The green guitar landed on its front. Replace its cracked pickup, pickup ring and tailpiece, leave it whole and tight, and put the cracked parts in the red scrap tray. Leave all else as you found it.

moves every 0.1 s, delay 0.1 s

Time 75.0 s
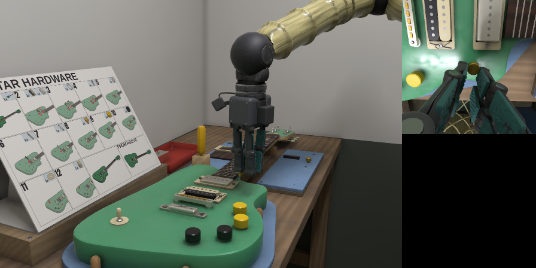C513 R531564453499600499574501567016e628472522

R538498553501535499500e562519518
R537499551501536499500e561522515
R538500551501536499500e561528512
R539501552501536499500e563534510
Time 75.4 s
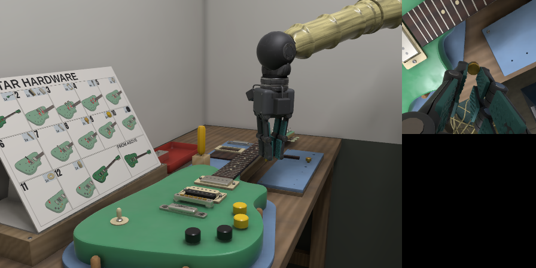C513 R547564477499600499598501520016e657483530

R538501552500534499500e559538506
R536500553501532499500e555542503
R535501551501529499500
R534503548501525499500
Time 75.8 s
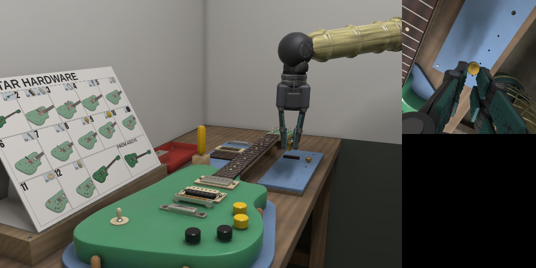C513 R563564500499600499596501470016e682502532

R528508540501520499500
R521515530501515498500
R511523517501509498500
R503527506501505499500
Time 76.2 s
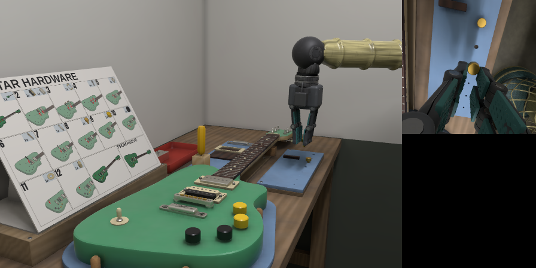C513 R574569516499600499584500446016e693515531

R500523500
R499515499
R500507498
hold
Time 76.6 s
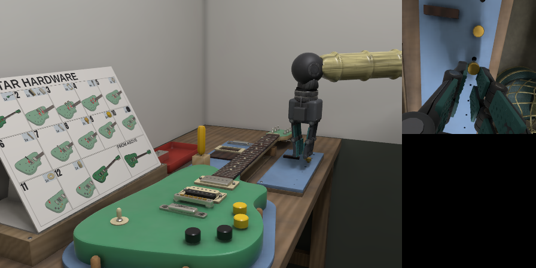C513 R574578517500600500583500444016e693515531

hold
hold
hold
hold
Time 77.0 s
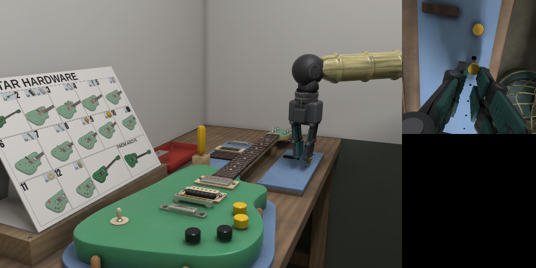C513 R574578517500600500583500444016e693516531

R500500500
R501502500
R502504501
R502504501
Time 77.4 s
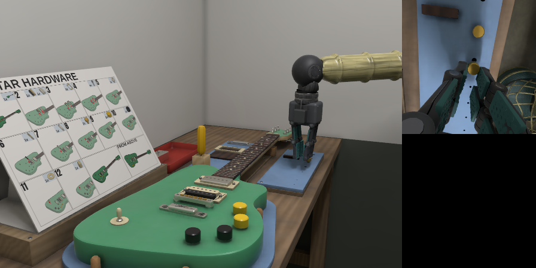C513 R575579517500600500583500444016e694517531

R501504501500501500500
R500505500
R500505499
R500505499
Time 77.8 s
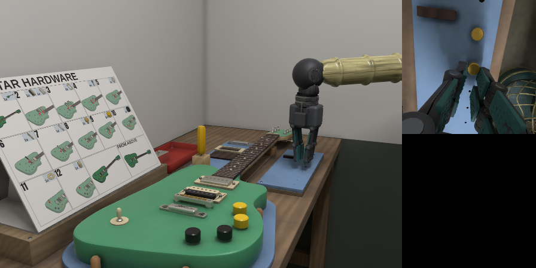C513 R575582518500600500582500443016e694517531

R500505499
R500505500
R500500500
R500499500
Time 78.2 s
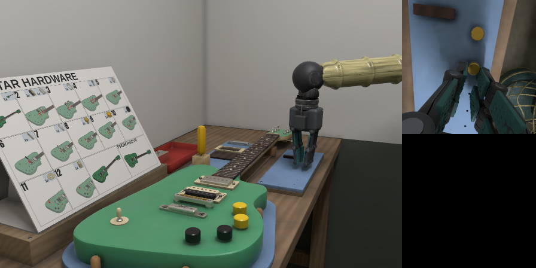C513 R575583518500600500582500443016e694517531

hold
hold
hold
hold
R500500499
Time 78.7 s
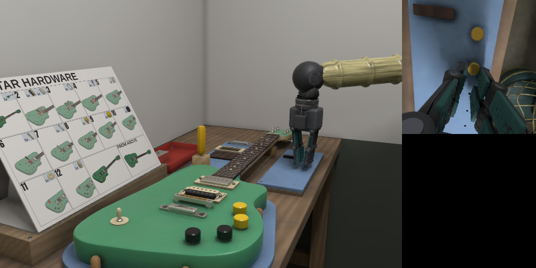C513 R575583518500600500582500443016e694517531

hold
R501501498
R501501499
hold
R501500501
R501501501
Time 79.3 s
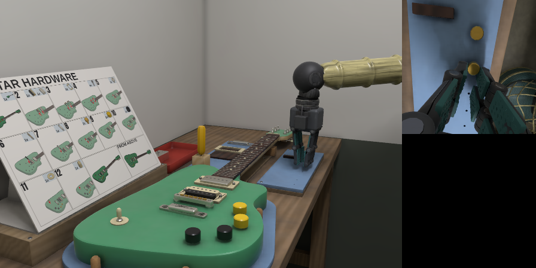C513 R575583518500600500582500443016e695518531

R500501501
R499501500
R498501500
hold
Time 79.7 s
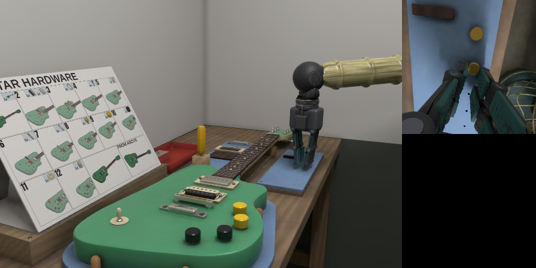C513 R575583518500600500582500443016e694517531

R499501499
R500500498
hold
R501499500
